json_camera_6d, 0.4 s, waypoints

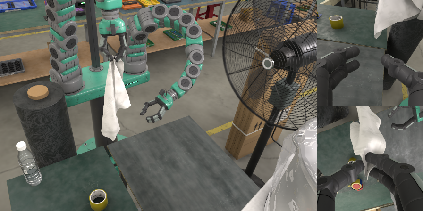R -161 -183 1002, 2 82 57, 97 -16 20, 1, tips 0 -16 145, 12 1 147, -12 2 146. L -58 49 1259, -76 61 -23, -61 -54 58, 31, tips 0 25 146, 12 -23 147, -12 -23 147. Camera 989, 6 -77 -63
{"right": {"position": [-0.161, -0.183, 1.002], "rotation": [-0.252, -0.544, 0.801, 0.968, -0.160, 0.195], "gripper": 0.001, "thumb": [0.000, -0.016, 0.145], "index": [0.012, 0.001, 0.147], "middle": [-0.012, 0.002, 0.146]}, "left": {"position": [-0.058, 0.049, 1.259], "rotation": [-0.233, -0.579, -0.782, -0.611, -0.539, 0.580], "gripper": 0.031, "thumb": [0.000, 0.025, 0.146], "index": [0.012, -0.023, 0.147], "middle": [-0.012, -0.023, 0.147]}}

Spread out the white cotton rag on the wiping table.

{"right": {"position": [-0.161, -0.183, 1.002], "rotation": [-0.572, -0.448, 0.687, 0.820, -0.342, 0.459], "gripper": 0.000, "thumb": [0.000, -0.002, 0.139], "index": [0.012, -0.011, 0.140], "middle": [-0.012, -0.008, 0.141]}, "left": {"position": [-0.083, 0.082, 1.253], "rotation": [-0.174, -0.639, -0.750, -0.581, -0.548, 0.602], "gripper": 0.031, "thumb": [0.000, 0.025, 0.146], "index": [0.012, -0.024, 0.146], "middle": [-0.012, -0.024, 0.146]}}
